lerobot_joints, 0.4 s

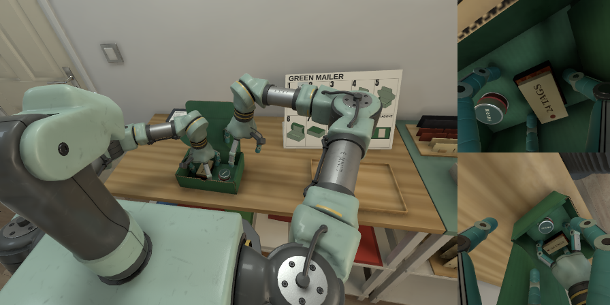R joints 97 23 -95 93 -109 93 114, 514 -44 944, 1 17 -99, -30 94 16, 116, tips 0 -66 146, 58 33 147, -56 34 147. L joints 77 25 -87 92 -136 106 123, 515 97 816, 1 0 -100, 1 100 0, 98, tips 0 55 146, 53 -30 145, -46 -31 146. Torso joints 322. Base. Camera -69 -185 1506, 70 21 -69, 19 -98 -11
{"right_j1.pos": 97.0, "right_j2.pos": 23.1, "right_j3.pos": -95.1, "right_j4.pos": 93.1, "right_j5.pos": -108.7, "right_j6.pos": 93.2, "right_j7.pos": 113.7, "right_grip.pos": 82, "right_thumb_x.pos": 0.0, "right_thumb_y.pos": -66.3, "right_thumb_z.pos": 146.2, "right_index_x.pos": 57.6, "right_index_y.pos": 33.3, "right_index_z.pos": 146.6, "right_middle_x.pos": -55.8, "right_middle_y.pos": 34.3, "right_middle_z.pos": 146.9, "left_j1.pos": 77.0, "left_j2.pos": 24.9, "left_j3.pos": -87.2, "left_j4.pos": 91.6, "left_j5.pos": -135.6, "left_j6.pos": 105.6, "left_j7.pos": 122.8, "left_grip.pos": 69, "left_thumb_x.pos": 0.0, "left_thumb_y.pos": 55.5, "left_thumb_z.pos": 146.5, "left_index_x.pos": 53.0, "left_index_y.pos": -30.2, "left_index_z.pos": 145.4, "left_middle_x.pos": -45.8, "left_middle_y.pos": -30.7, "left_middle_z.pos": 145.9, "t1.pos": 322.5, "forward.pos": 0.0, "left.pos": 0.0, "turn_left.pos": 0.0}

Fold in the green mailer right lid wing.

{"right_j1.pos": 96.0, "right_j2.pos": 18.2, "right_j3.pos": -94.8, "right_j4.pos": 84.4, "right_j5.pos": -108.9, "right_j6.pos": 94.2, "right_j7.pos": 119.5, "right_grip.pos": 84, "right_thumb_x.pos": 0.0, "right_thumb_y.pos": -66.4, "right_thumb_z.pos": 146.2, "right_index_x.pos": 58.0, "right_index_y.pos": 33.7, "right_index_z.pos": 146.3, "right_middle_x.pos": -60.0, "right_middle_y.pos": 35.9, "right_middle_z.pos": 145.9, "left_j1.pos": 75.7, "left_j2.pos": 24.7, "left_j3.pos": -87.7, "left_j4.pos": 90.4, "left_j5.pos": -136.0, "left_j6.pos": 104.6, "left_j7.pos": 122.6, "left_grip.pos": 68, "left_thumb_x.pos": 0.0, "left_thumb_y.pos": 55.3, "left_thumb_z.pos": 147.1, "left_index_x.pos": 49.9, "left_index_y.pos": -28.2, "left_index_z.pos": 146.4, "left_middle_x.pos": -48.0, "left_middle_y.pos": -27.9, "left_middle_z.pos": 146.8, "t1.pos": 322.0, "forward.pos": 0.0, "left.pos": 0.1, "turn_left.pos": 0.0}
